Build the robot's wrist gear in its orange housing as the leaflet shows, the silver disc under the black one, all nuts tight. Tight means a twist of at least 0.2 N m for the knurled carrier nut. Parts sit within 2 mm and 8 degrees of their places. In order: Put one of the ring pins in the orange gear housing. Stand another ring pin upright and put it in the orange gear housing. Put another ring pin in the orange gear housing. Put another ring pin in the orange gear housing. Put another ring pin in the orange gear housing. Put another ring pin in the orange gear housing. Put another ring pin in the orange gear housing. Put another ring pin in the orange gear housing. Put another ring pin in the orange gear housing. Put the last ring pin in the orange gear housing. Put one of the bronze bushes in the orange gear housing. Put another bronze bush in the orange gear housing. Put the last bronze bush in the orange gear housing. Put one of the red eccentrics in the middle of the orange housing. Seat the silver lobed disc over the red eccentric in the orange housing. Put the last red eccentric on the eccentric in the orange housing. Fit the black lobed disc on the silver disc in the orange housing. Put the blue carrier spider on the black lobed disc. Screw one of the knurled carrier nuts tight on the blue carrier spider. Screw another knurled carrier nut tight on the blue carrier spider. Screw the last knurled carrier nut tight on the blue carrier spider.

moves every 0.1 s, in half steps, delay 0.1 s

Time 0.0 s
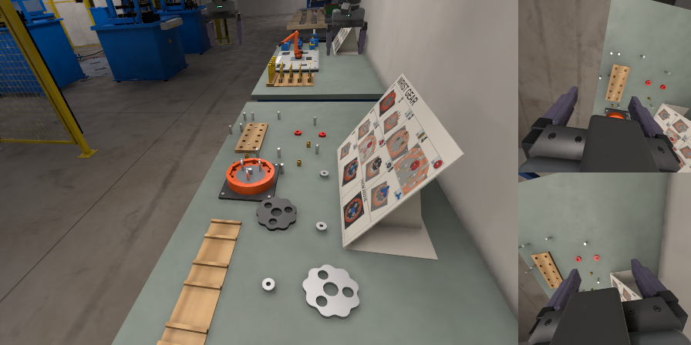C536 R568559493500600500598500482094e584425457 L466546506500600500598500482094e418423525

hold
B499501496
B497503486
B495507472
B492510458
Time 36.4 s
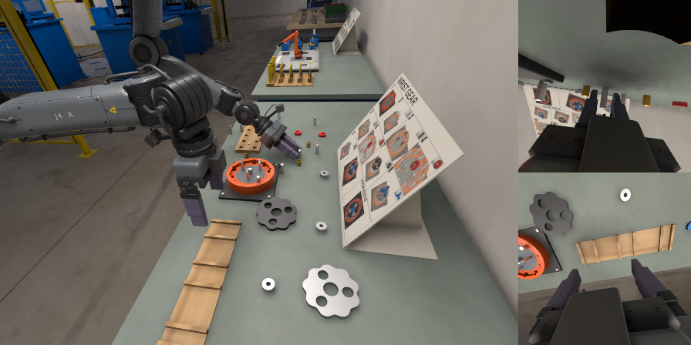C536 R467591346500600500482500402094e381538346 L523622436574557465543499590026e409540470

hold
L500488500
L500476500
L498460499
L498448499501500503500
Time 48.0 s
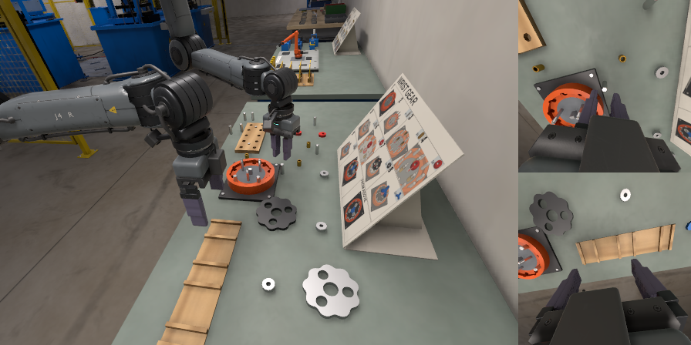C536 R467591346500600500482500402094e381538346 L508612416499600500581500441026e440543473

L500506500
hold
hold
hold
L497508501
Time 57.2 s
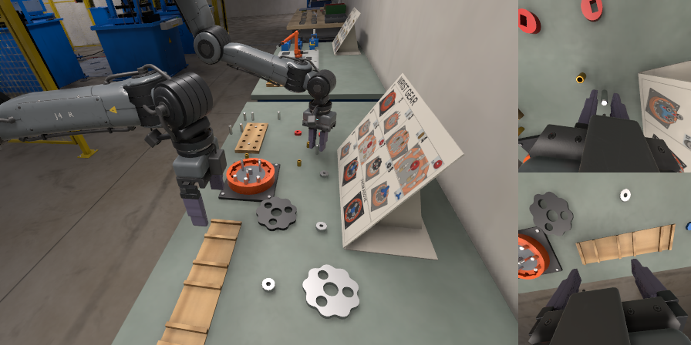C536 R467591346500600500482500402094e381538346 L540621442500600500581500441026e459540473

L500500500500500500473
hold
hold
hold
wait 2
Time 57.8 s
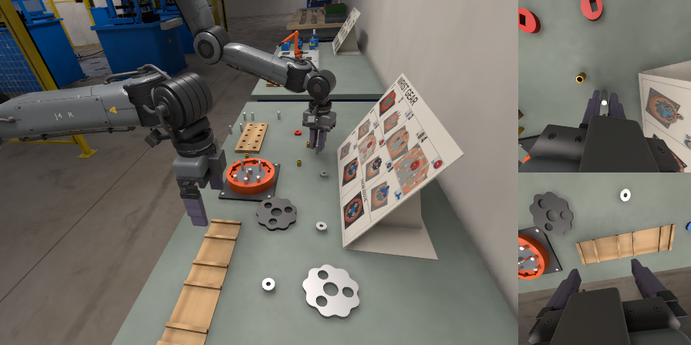C536 R467591346500600500482500402094e381538346 L540621442500600500581500441011e459540473

hold
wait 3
L492488493
L482476483
L464458469
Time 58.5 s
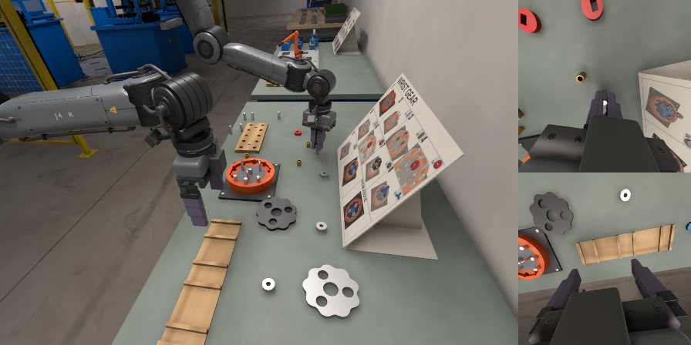C536 R467591346500600500482500402094e381538346 L538619440500600500581500441010e457540473

L452446456
L442452447
L437464443
L434480439
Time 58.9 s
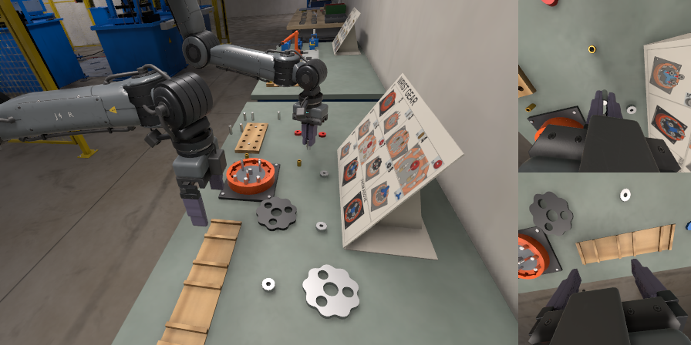C536 R467591346500600500482500402094e381538346 L527609431500600500581500441010e447543473

L434494439
L434500439
L436500440
L434500439
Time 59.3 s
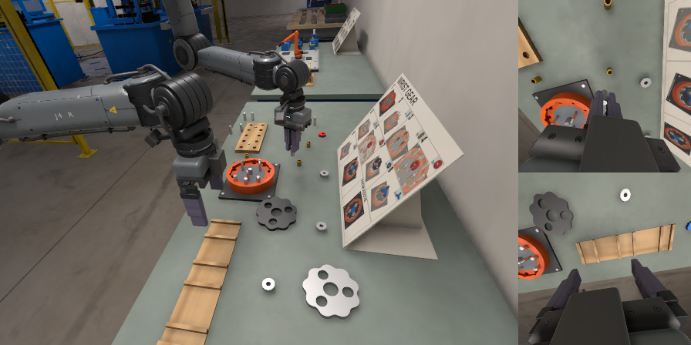C536 R467591346500600500482500402094e381538346 L513607417500600500581500441010e441543473

L436500440
L444500447
L453500457
L469500473
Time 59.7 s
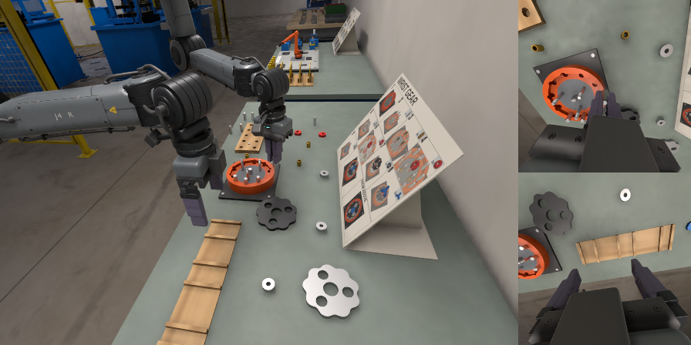C536 R467591346500600500482500402094e381538346 L498607403500600500581500441010e439543472

L484504486
L496508494
L499510497
L500506500
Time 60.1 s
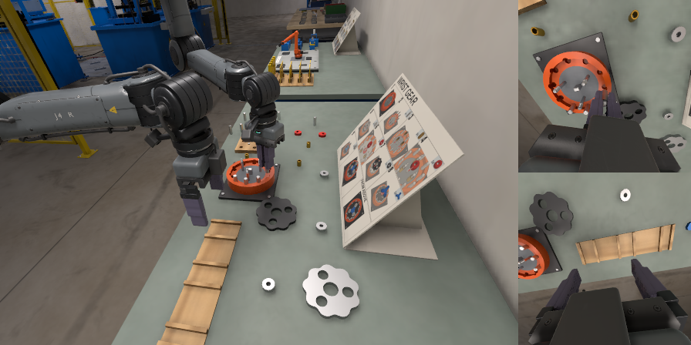C536 R467591346500600500482500402094e381538346 L496609402500600500581500441010e439543471

L502502501
L502502501
hold
hold
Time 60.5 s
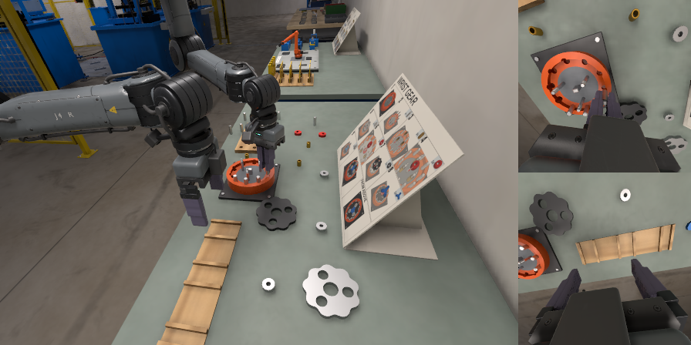C536 R467591346500600500482500402094e381538346 L496609402500600500581500441010e439543471

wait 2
L500506500
L497514501
L497520501
L500526500
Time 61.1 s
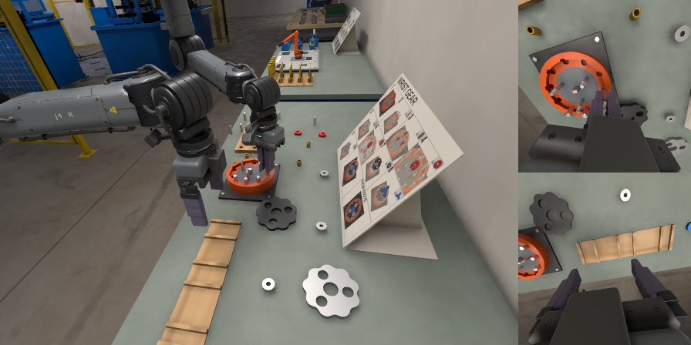C536 R467591346500600500482500402094e381538346 L496612402500600500581500441010e439543471

L500524500
L500516500
L500510500
hold
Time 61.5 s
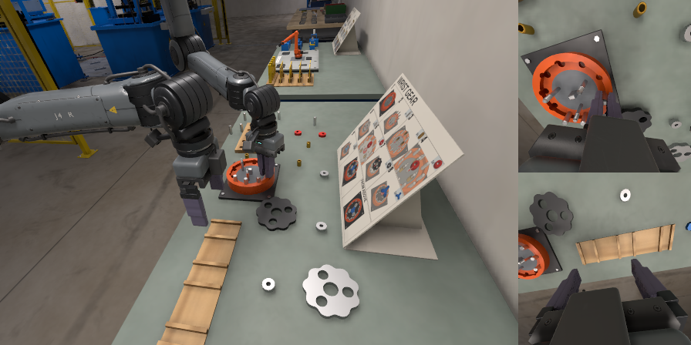C536 R467591346500600500482500402094e381538346 L496616402500600500581500441010e440543470

L500500500
hold
L500500500500500500511
hold
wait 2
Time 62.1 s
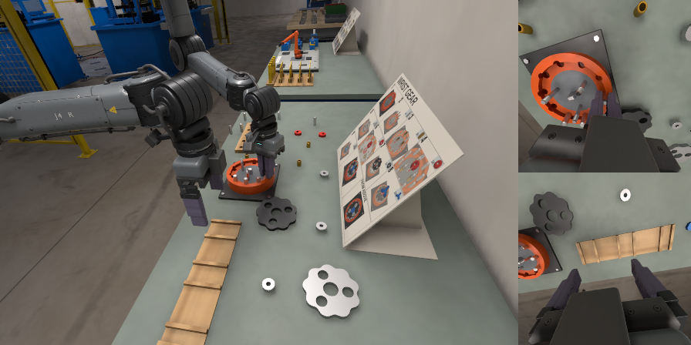C536 R467591346500600500482500402094e381538346 L496616402500600500581500441015e440543470

hold
hold
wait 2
L500486500
L500474500
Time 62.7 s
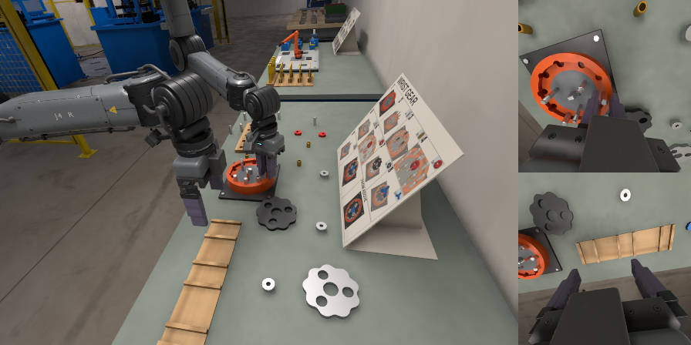C536 R467591346500600500482500402094e381538346 L496615402500600500581500441021e440543470

L500482500
L500494500e510500508
Le515500507
L501500503
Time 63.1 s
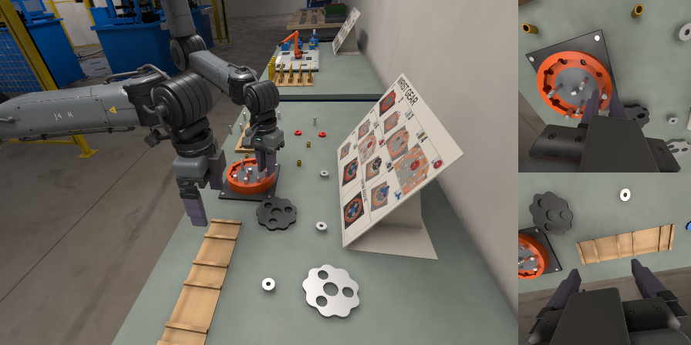C536 R467591346500600500482500402094e381538346 L496612402500600500581500441021e441543472

Le510500501
L497486503500500500505
L498450512500500500500
L488438528
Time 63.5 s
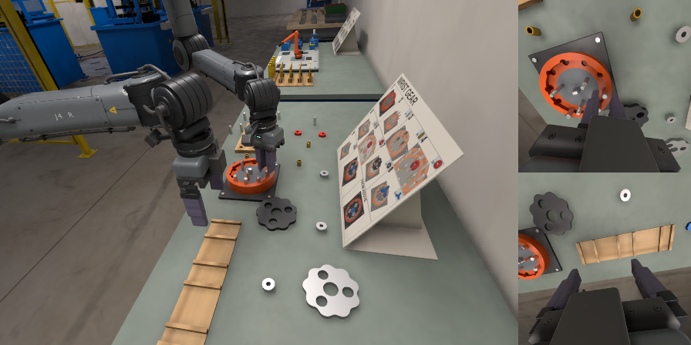C536 R467591346500600500482500402094e381538346 L495605403500600500581500441021e440544473

L478454552
L470474576
L463488591
L461498597e426492549
